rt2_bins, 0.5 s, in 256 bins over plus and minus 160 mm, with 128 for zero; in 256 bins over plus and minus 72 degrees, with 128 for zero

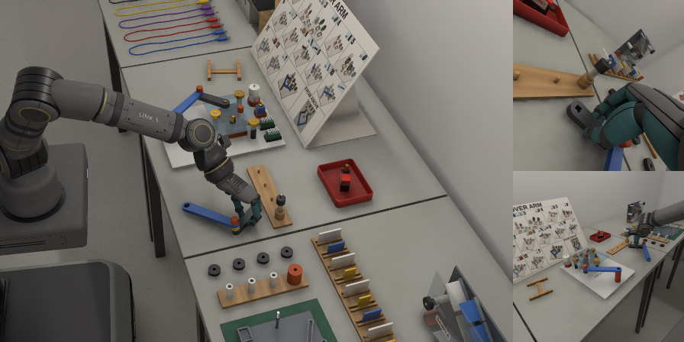R 534 -196 16, 8 -8 -99, 70 -70 11, 12, tips 13 26 104, 16 50 105, 4 50 105. Camera 353 -1159 1134, 14 69 -71, 99 -16 4

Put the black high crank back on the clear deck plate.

0 128 128 148 131 132 127 254 128 128 128 128 128 128 128 128 128
